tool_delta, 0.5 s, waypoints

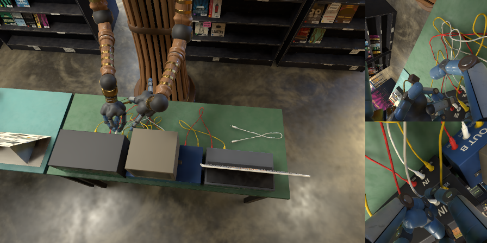R -402 1133 471, -4 83 -55, -6 -56 -83, 0, tips 0 17 152, 11 -1 179, 0 -24 111, -10 -2 178. L -261 1051 587, -48 77 42, 81 57 -13, 26, tips 0 23 163, 144 0 160, 0 -23 163, -143 0 160. Base. Camera 2061, -2 91 41, 100 3 0

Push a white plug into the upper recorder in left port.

R499511505500500500500t500503498i485502490m500498502r515502491 L500500500500500500501t500500500i503500497m500500500r497500497 B500500500
